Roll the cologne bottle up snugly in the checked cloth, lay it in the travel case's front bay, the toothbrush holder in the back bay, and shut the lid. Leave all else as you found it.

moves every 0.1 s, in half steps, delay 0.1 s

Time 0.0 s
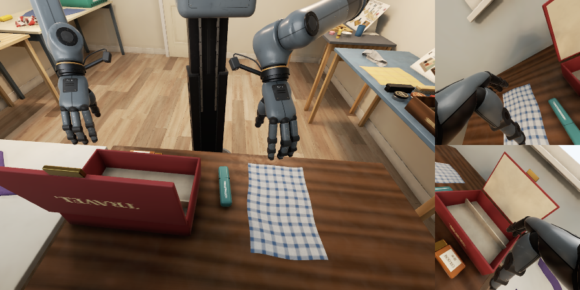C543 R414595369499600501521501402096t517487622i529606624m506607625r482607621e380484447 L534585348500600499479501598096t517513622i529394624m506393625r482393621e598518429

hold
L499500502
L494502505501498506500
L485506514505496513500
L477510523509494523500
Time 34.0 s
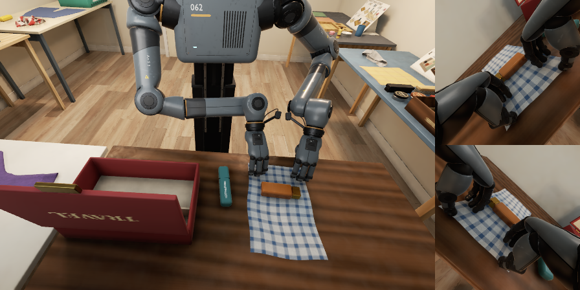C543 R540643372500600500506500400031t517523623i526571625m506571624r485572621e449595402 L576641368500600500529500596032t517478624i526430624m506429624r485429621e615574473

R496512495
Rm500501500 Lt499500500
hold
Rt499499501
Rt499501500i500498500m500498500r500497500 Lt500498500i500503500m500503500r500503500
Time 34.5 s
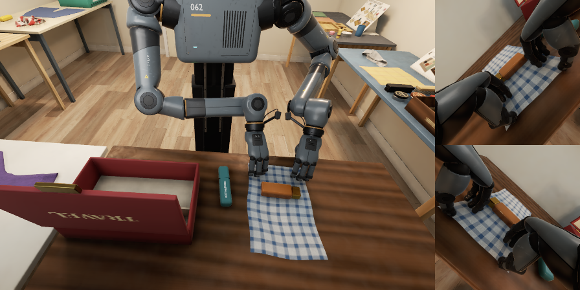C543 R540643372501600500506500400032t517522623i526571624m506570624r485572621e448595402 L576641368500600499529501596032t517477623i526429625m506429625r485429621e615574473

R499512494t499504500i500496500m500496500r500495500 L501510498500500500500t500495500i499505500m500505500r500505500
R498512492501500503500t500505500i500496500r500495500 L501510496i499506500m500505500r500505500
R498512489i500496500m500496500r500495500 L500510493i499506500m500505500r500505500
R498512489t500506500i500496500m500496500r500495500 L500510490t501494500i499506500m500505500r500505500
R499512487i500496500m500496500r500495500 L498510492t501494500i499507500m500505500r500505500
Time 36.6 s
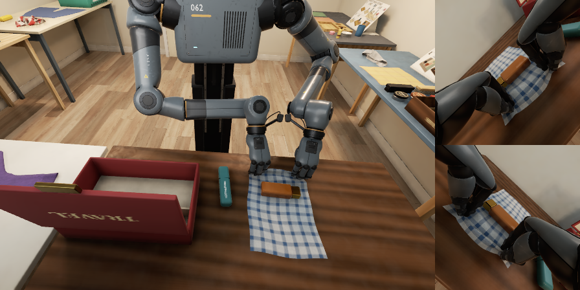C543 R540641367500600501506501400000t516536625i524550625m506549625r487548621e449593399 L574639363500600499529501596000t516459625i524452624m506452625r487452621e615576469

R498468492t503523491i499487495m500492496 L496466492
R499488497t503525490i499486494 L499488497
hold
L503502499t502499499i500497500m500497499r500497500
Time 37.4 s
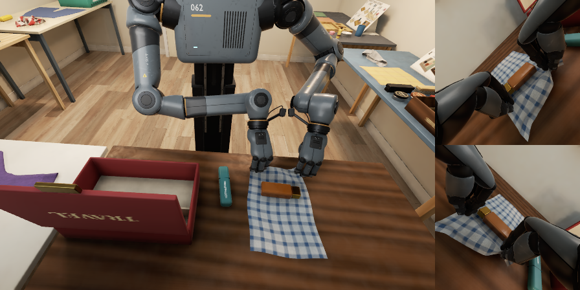C543 R540634365500600501506501400000t516537625i524550625m506549625r487548621e449592398 L574632361500600499529501596000t516459624i524449624m506449624r487449621e617574467

hold
Lt501498499i500501499m500501500
hold
Lt501498499
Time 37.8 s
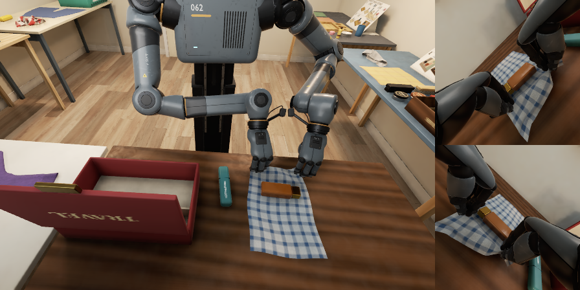C543 R540634365500600501506501400000t516537625i524550625m506549625r487548621e449592398 L574632361500600499528501596000t515459624i524449625m506449625r487449621e617574467

Lt501496499
hold
hold
hold
hold
Lt501497499
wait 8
Li500501500
hold
L498500506t501500499i500498500m500498500r500497500
L497500512t500511500i501487501m500493500r499489500
L495500518t500521500i502482501m500482502r498477501
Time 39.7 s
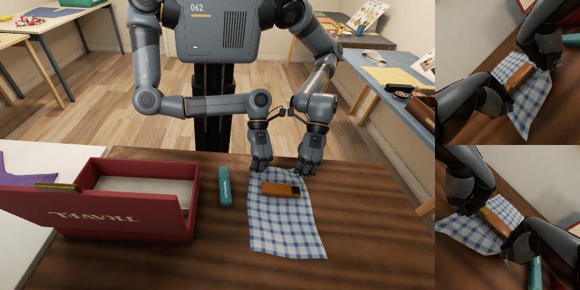C543 R540635365500600501506501400000t516537625i524550625m506549625r487548621e449592398 L574632362500600499529501596000t516459623i524447625m506448624r487447621e617574467

L494500520t500522500i502482500m500480500r498482500
L494500520502500501500i501487500r499491499
L494502520m500492499r500495499
L495502518i500497500m500496500
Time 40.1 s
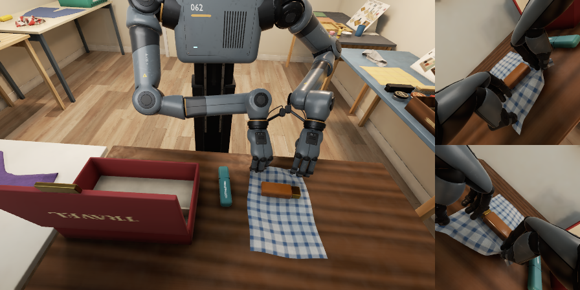C543 R540634365500600501506501400000t516537625i524550625m506549625r487548621e449592398 L573632366500600500529500596037t516481623i526426625m506428625r485428621e616573471

L493502517501500498500
L494500513t501500500i500500499
hold
hold
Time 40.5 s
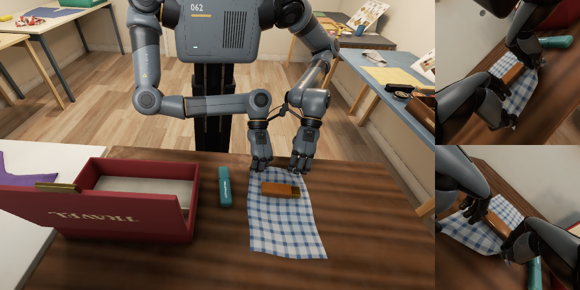C543 R540634365500600501506501400000t516537625i524550625m506549625r487548621e449592398 L571633370500600500529500596041t516482623i526425625m506425625r485425621e616573474

hold
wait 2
L498514492t500495500i500504500m500504500r500504500
L498530484i500502500m500502500
L498532484t500499500m500502500r500502500
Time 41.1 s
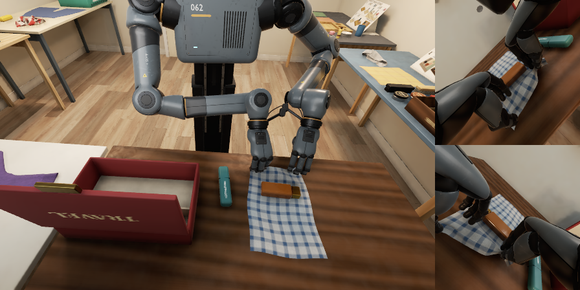C543 R540634365500600501506501400000t516537625i524550625m506549625r487548621e449592398 L571634369500600500529500596039t517481623i526426624m506426625r485426621e615573473

L499528487t500498500i500501500m500501500r500501500
L499524494t501491499i500506499m500504499r500505500
L498520499t500499500i500501500m500501500r500502500
L499512502t500494499i500504499m500503499r500505500
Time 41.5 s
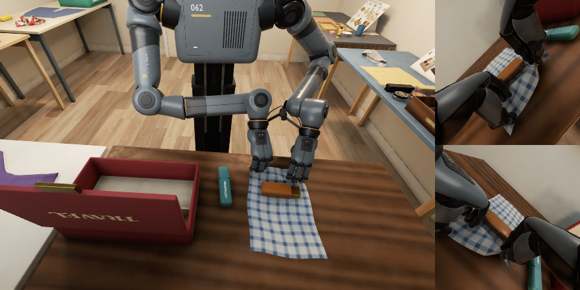C543 R540635365500600501506501400000t516537625i524550625m506549625r487548621e449592398 L571640366500600500529499596031t517476623i526429624m506429625r485430621e613577470

Lt499504501i500498501m500498501r500497500
Lt500505501i500498501
Lt500506501i500497501
Lt500501501i500500501m500501501r500503500
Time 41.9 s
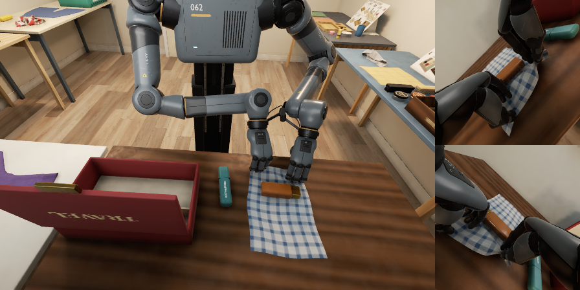C543 R540634365500600501506501400000t516537625i524550625m506549625r487548621e449592398 L571641366500600500529500596028t517475623i526431624m506430624r485430621e613578470

L502510501t500497500i500503500m500504500r500505500
L501510498500500500500t500496500i500504500m500505500r500505500
L499512497t500495500i500505500m500505500r500505500
L499510494i500504500m500505500r500505500
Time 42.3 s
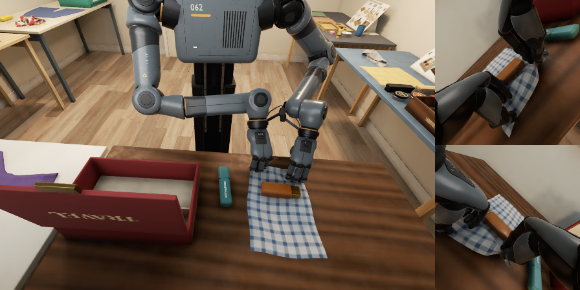C543 R540634365500600501506501400000t516537625i524550625m506549625r487548621e449592398 L571641366500600499529501596027t517476624i525433625m506433624r486433621e613578470

L500512493t501494500i500505500m500505500r500505500
L498512492t501493500i500505500m500505500r500505500
L500512493t501492499i500505500m500505500r500505500
L500512493t501490499i500505500m500505500r500505500
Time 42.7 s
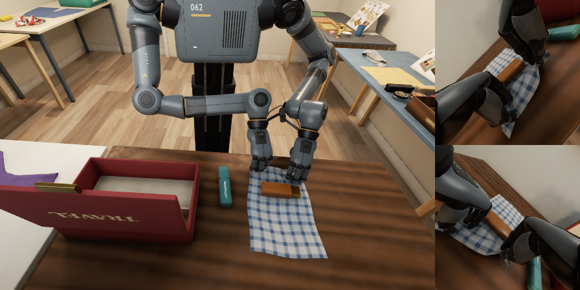C543 R540634365500600501506501400000t516537625i524550625m506549625r487548621e449592398 L570641365501600500529500596022t516477624i525438625m506439625r486439621e613578469

L500512493t501490499i500505500m500505500r500505500
L498512492i500505500m500505500r500506500
Lt501492499i500505500m500505500r501506500
L499512494t501491499i499505500m500505500r501506500
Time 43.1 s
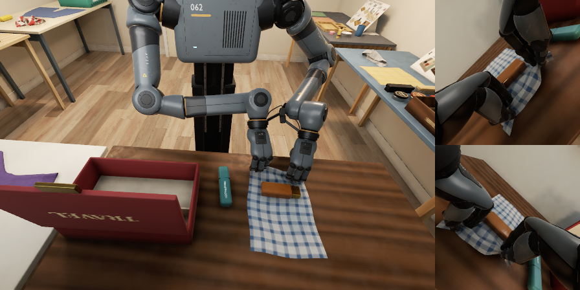C543 R540634365500600501506501400000t516537625i524550625m506549625r487548621e449592398 L570641363501600500529500596010t516471624i524445625m506446625r487446621e613579467

Li499506499m500506499r500505500
Lt501492500m500504500
Lt501492499
Lt501490499
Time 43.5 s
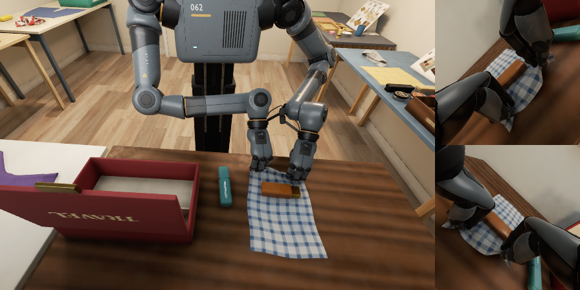C543 R540634365500600501506501400000t516537625i524550625m506549625r487548621e449592398 L570641362500600500529500596000t516468625i524451624m506451625r487452621e613580467

L503512499t501489499
L515500503t501493498i500499500m500501499
L532484507t502486495i500505498m500504498
L527464499t503480493i499511496m500506497
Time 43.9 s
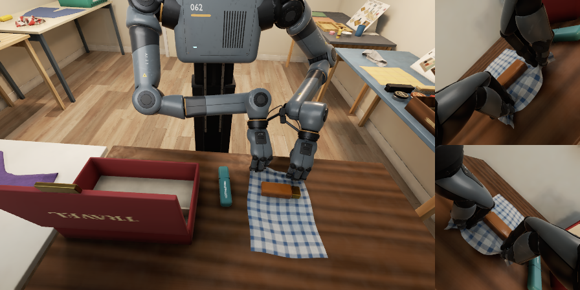C543 R540634365500600501506501400000t516537625i524550625m506549625r487548621e449592398 L571640363500600500529500596000t516463625i524450625m506452625r487453621e613579467

L511454491t503478492i499513495m500506497
L500464490i499512495
hold
hold
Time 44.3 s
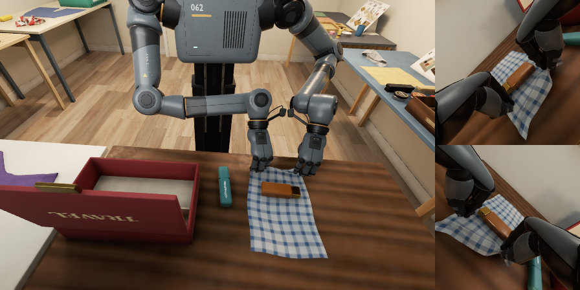C543 R540634365500600501506501400000t516537625i524550625m506549625r487548621e449592398 L574633362500600500529500596000t516459623i524451625m506452625r487453621e617574467

Lt501501500i500498500m500497500r500496500
hold
Lt501497499i500501499m500498499
Lt501491497i500505498m500501499
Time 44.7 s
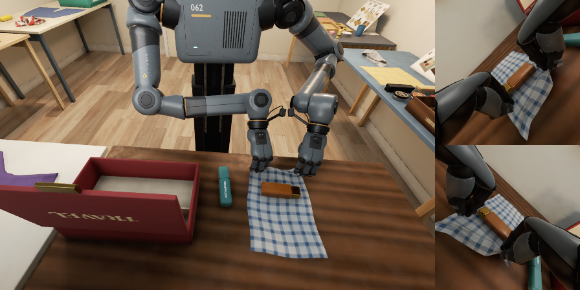C543 R540634365500600501506501400000t516537625i524550625m506549625r487548621e449592398 L574633362500600500529500596000t516460624i524449625m506450625r487450621e617574467

Lt501496499i500503499m500500499
hold
L499500502t501500500i500500499m500498500r500497500
L496502507t500509500i501489501m500490501r499489500
L493504510t500518501i502484501m500484502r499485501
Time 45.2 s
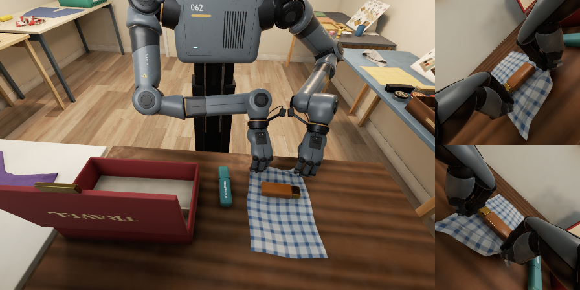C543 R540635365500600501506501400000t516537625i524550625m506549625r487548621e449592398 L574633362500600500529500596000t516459623i524447625m506448624r487447621e617574467

L493504510499500502500t500518500i502483500m500482500r498483500
L496504509i501489499
L496504509
L493504510
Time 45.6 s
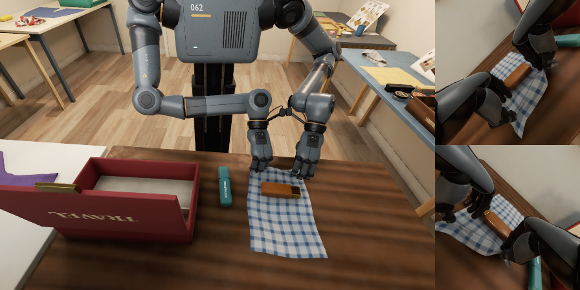C543 R540634365500600501506501400000t516537625i524550625m506549625r487548621e449592398 L573633364499600499529501596031t516477624i526430625m506429625r485429621e616574469

L493504510498500499500m500499500
L494506508
L494510505
L497516505
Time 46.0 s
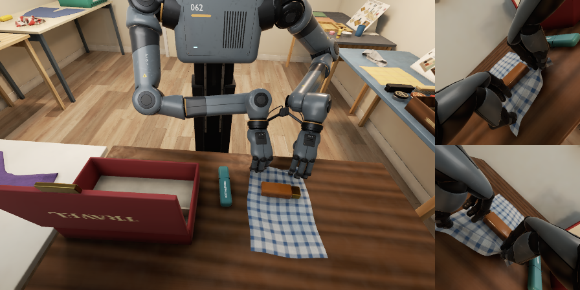C543 R540634365500600501506501400000t516537625i524550625m506549625r487548621e449592398 L571635366500600498529502596033t516478623i526428624m506428624r485428621e615575471

L499522502
L500524500
L500524500499500502500
L500520500
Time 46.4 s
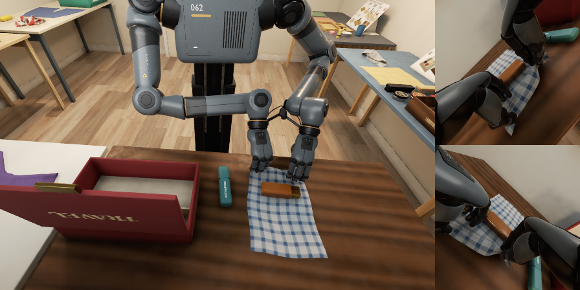C543 R540635365500600501506501400000t516537625i524550625m506549625r487548621e449592398 L571639366500600498529502596034t516478623i526428624m506428624r485428621e613577471

L500514500
L499510502t501500500
hold
hold
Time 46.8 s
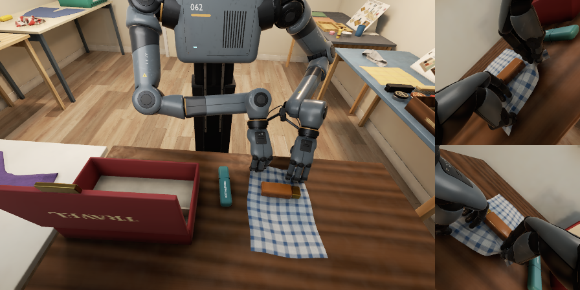C543 R540634365500600501506501400000t516537625i524550625m506549625r487548621e449592398 L571641366499600498529502596034t516479623i526428624m506428624r485428621e613577472

hold
Lt502499501
L502508501
L501500498
L499494497
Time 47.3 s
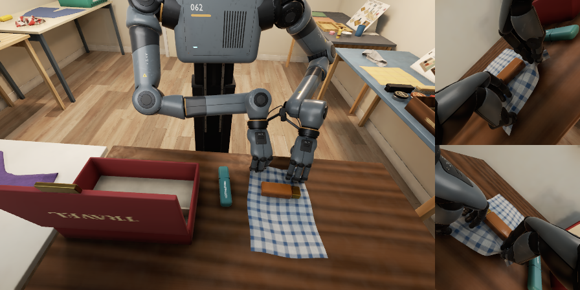C543 R540634365500600501506501400000t516537625i524550625m506549625r487548621e449592398 L571641366500600498529502596034t516478624i526428624m506428624r485428621e613577471

L498494492
L498500492497500501500
L499508494t499500499
L498512499
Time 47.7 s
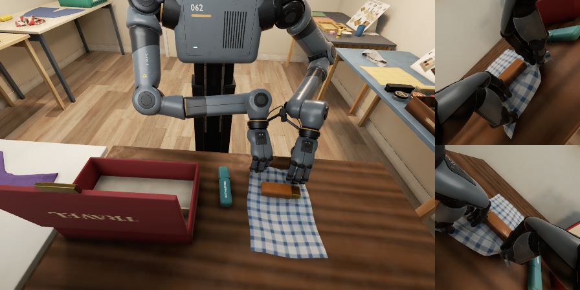C543 R540635365500600501506501400000t516537625i524550625m506549625r487548621e449592398 L571641365499600497529503596033t518478624i526428624m506428624r485428621e613578471

L500512500
hold
hold
L501510498t500497501i500503500m500504500r500505500
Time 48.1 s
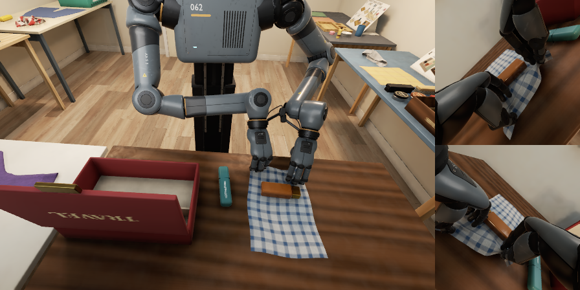C543 R540634365500600501506501400000t516537625i524550625m506549625r487548621e449592398 L571641364499600497529503596034t517479623i526428624m506428624r485428621e613578470

L501510496t500496501i500504500m500505500r501506500
L499512494i500504500m500505500
L500512493t500494500i500504500m500505500r501506500
L500512493t500492499i500504500m500505500r501506500
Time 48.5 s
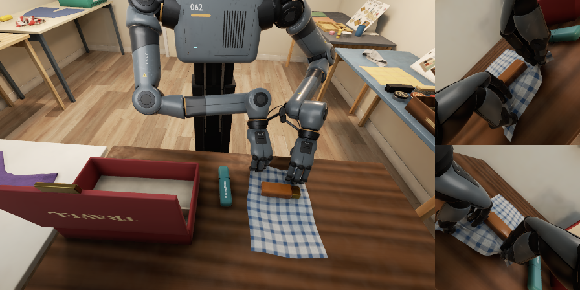C543 R540634365500600501506501400000t516537625i524550625m506549625r487548621e449592398 L570641364499600498529502596032t516481624i525432624m506433625r486434621e613579469

L500512493t501491499i500504500m500505500r501506500
L498512492i500504500m500505500r501506500
L498512492t501492500i500504500m500505500r501506500
L500512493i500504500m500505500r501506499
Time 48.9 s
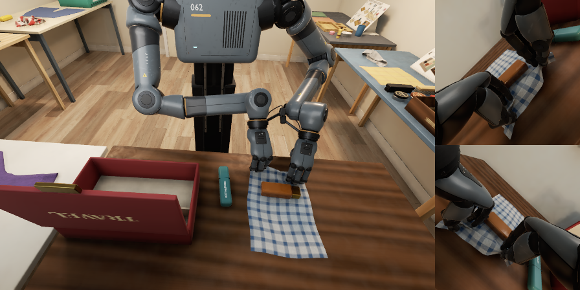C543 R540634365500600501506501400000t516537625i524550625m506549625r487548621e449592398 L570641362499600498529502596022t516477624i525437625m506439625r486442621e612579468

L500512493t501492500i500505500m500505500r501506499
L500514493t501490499i500505500m500505500r501506500
L500514493t501490499i500505500m500505500
Lt501489499i500505500m500505500r500504500
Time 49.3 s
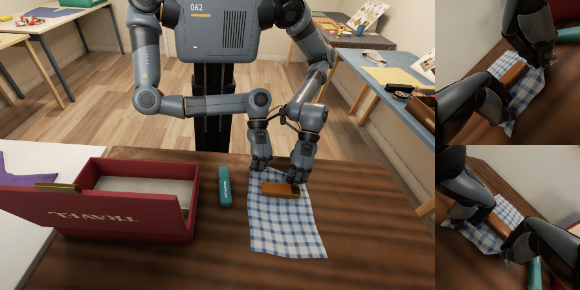C543 R540634365500600501506501400000t516537625i524550625m506549625r487548621e449592398 L569641361499600498529502596013t516474625i524443625m506446625r487449621e612580467

L499514497i500505500m500505500
Lt501490499i499505500m500505500
Lt501491499i500505499
Lt501490499i500505499
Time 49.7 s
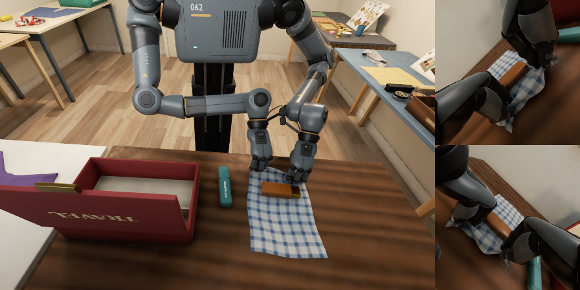C543 R540634365500600501506501400000t516537625i524550625m506549625r487548621e449592398 L569641361499600498529503596001t516468624i524448625m506451625r487452621e612580466

Lt501491499
Lt502491498m500503499
L507508500t502483495i499506498m500505498
L524494504t503476492i499511496m500507496
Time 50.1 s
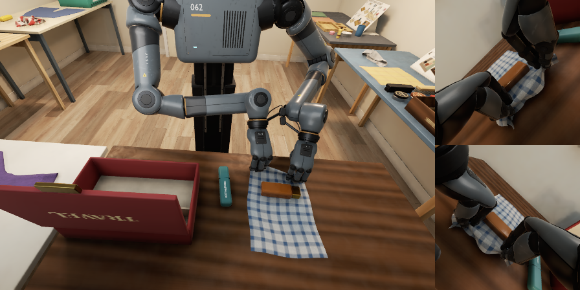C543 R540634365500600501506501400000t516537625i524550625m506549625r487548621e449592398 L569641361499600497529503596000t516465625i524451625m506451626r487452621e612580466

L534476504t503475491i499512495m500507496
L523458499
L509456494
L503474495
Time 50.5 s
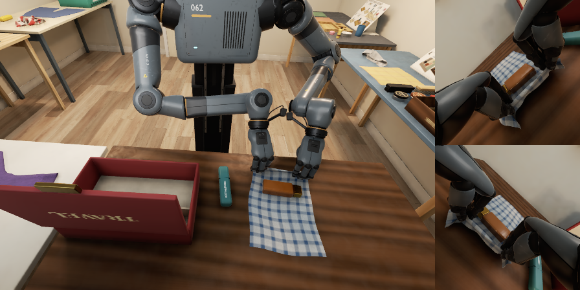C543 R541634365500600501506501400000t516537625i524550625m506549625r487548621e449592398 L573635361498600497529503596000t516464625i524450625m506451626r487452621e615576467

L505492496
hold
hold
L506498499
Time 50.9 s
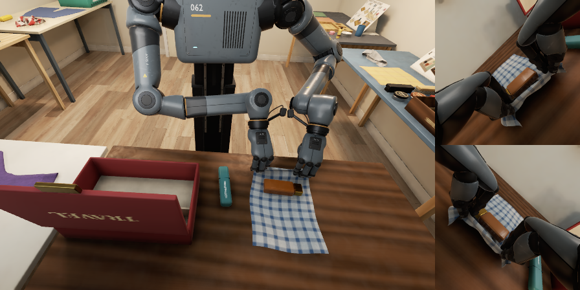C543 R541634365500600501506501400000t516537625i524550625m506549625r487548621e449592398 L573633360498600497529503596000t516464625i524450625m506451626r487452621e616575467

hold
hold
hold
hold
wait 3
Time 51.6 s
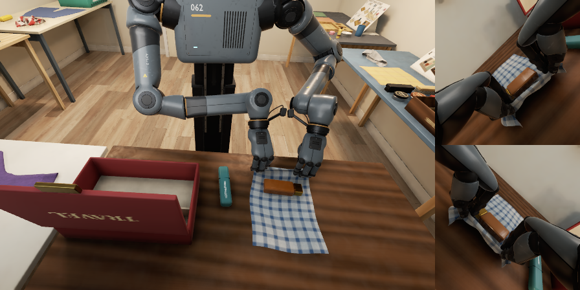C543 R541634365500600501506501400000t516537625i524550625m506549625r487548621e449592398 L573633360498600497529503596000t516464625i524450625m506451626r487452621e616575467

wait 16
R499496487 L505496489502500497500
R502490472 L504492476505500496500
R502490458e505486479 L502494465
R500494450e503484478 L501498460503500499500
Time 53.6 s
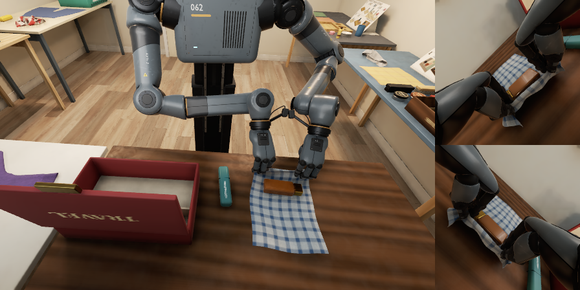C543 R541633361500600501506501400000t516537625i524550625m506549625r487548621e450591397 L573632357500600499529501596000t516464625i524451625m506451626r487452621e617575464

R497502447e501486484 L498500460
R494510452e501488488 L498504464
R494514462 L496506473
R494514474 L498506482
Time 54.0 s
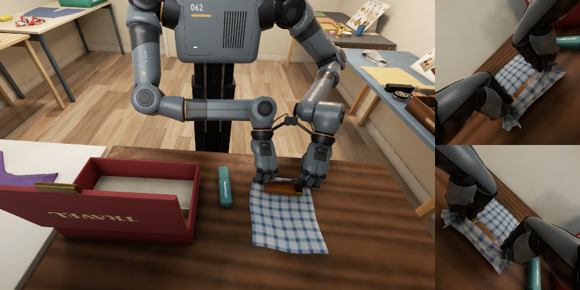C543 R541634350500600501506501400000t516537625i524550625m506549625r487548621e451588393 L573633349499600500529500596000t516464625i524451625m506451626r487452621e616578455

R497510486 L500504490
hold
hold
hold
hold
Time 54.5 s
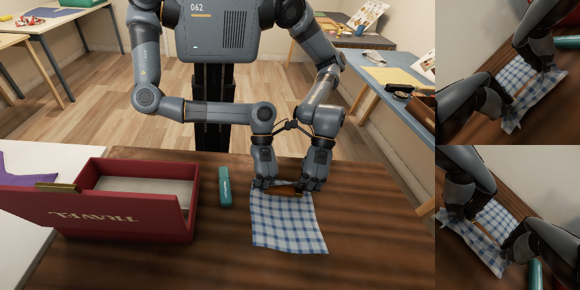C543 R541635348500600501506501400000t516537625i524550625m506549625r487548621e451588393 L572633347500600500529500596000t516464625i524451625m506451626r487452621e615579453

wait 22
Rt503523491i499488495m500493496 Lt503477491m500507496
Rt502514495i500496498m500501498r499507501 L502498501t502487495i500501500m500499498r499494501
R499498502t501497498i501511500m500509498r499513501 Lt501503498i501489501m500486500r498483502
Rt501486499i502518501m500520500r498521500 L501498498t501514499i502480500m500483500r498481500
R500496500t501482500i502520500m500519501r499514499 Lt500518500i502481499m500481500
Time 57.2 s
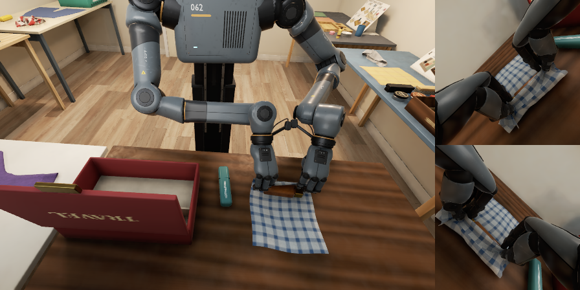C543 R541635348500600501506501400000t517538623i524555625m506554623r487557622e451588393 L573633347500600500529500596002t517462623i524445625m506444625r486441622e616579453

R500494500t500487501i501513500 L500494500t500513501r499493499
R500478500t500495500m500505500r500505499 L500480500t500504500i500495499m500494499r500495500
R499464497i500501500 L499466494i500499500
R497462483r500503500 L498466474
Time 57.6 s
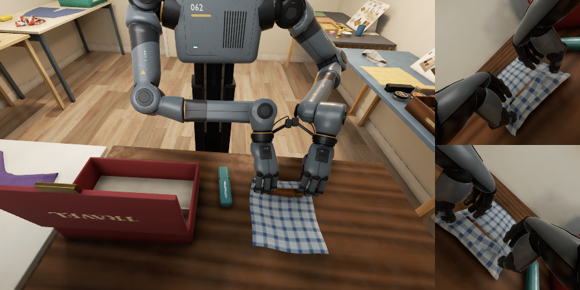C543 R540632348500600501506501400032t517522624i526571625m506571625r485569621e451588392 L573630347500600500529500596033t517478623i526429624m506429625r485430621e616578453

R494470462 L499478451
R490490433 L502494422
R487508412e501476474 L501504402
R485518401e505472472 L499510395
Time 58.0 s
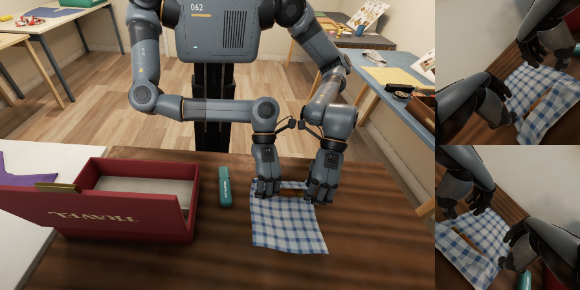C543 R539627337500600501506501400032t517522623i526571625m506571625r485571621e451585389 L573626334500600500529500596032t517477623i526429625m506429624r485429621e616578443

R486522399 L495516397
R489524406 L492522405
R491526417 L491524417498500499500
R492522437 L494520438
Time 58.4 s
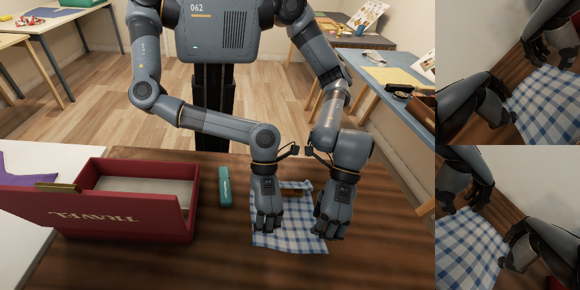C543 R536632316500600501506501400032t517522623i526571625m506571625r485571621e454579384 L572630313500600501529499596032t517477623i526429625m506429624r485429621e608580423

R496514459 L495516461
R498508482 L496508481
R501500496
hold
